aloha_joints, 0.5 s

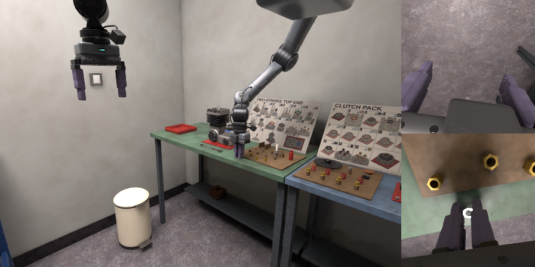R joints 34 28 -92 72 -42 -35 34, 316 -167 18, 0 0 -100, -100 8 0, 14. L joints 8 84 -22 117 -80 -11 118, 325 458 361, 0 0 -100, 0 -100 0, 94. Torso joints 699. Base. Camera -265 686 403, 68 -68 -25, -71 -70 -1
[0.143, 1.470, -0.386, 2.043, -1.399, -0.198, 2.053, 1.00, 0.599, 0.494, -1.600, 1.260, -0.733, -0.604, 0.587, 0.15, 0.699, 0.000, 0.000, 0.000]

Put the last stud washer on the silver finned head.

[0.143, 1.472, -0.386, 2.044, -1.399, -0.197, 2.053, 1.00, 0.752, 0.615, -1.510, 1.426, -0.999, -0.563, 0.689, 0.00, 0.698, 0.000, 0.000, 0.000]
